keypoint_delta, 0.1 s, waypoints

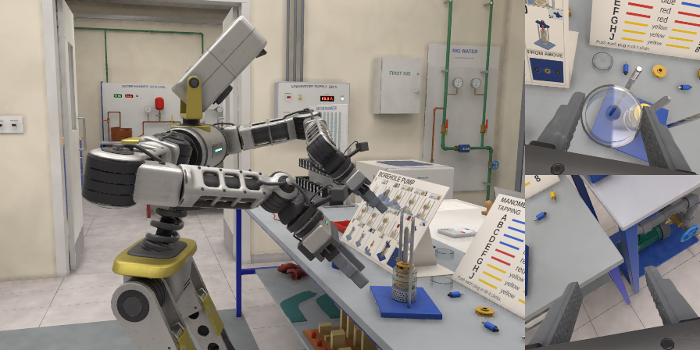R 176 289 818, 71 69 -9, -12 0 -99, 65. L 298 236 1185, 71 69 9, 12 0 -99, 57. Base. Camera 476, 0 13 99, 100 -1 0

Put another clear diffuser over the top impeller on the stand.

R500500501 L508491480496499496507500480
